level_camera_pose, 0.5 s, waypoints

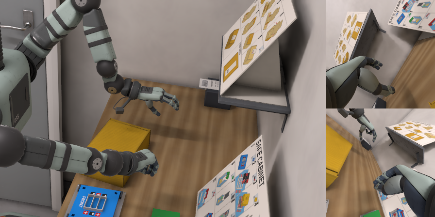R 42 904 1049, 24 92 31, 68 -39 62, 0, tips 12 36 104, 19 42 105, 4 41 105, -11 42 103. L 101 878 1341, 64 76 9, -76 61 23, 64, tips 13 -3 105, 20 -80 106, 5 -80 105, -9 -33 55. Base. Camera 1812, 6 54 84, 99 -10 0
R510726512524592531568461562000t500500500i500500500m500500500r500500500 L525720585564576509424561523064t500500500i500500500m500500500r500500500 B500500500

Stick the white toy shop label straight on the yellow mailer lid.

Rt500502499i499497499m500499500r500501500 L534723613572569510430570517035t500487500i500515500m500515500
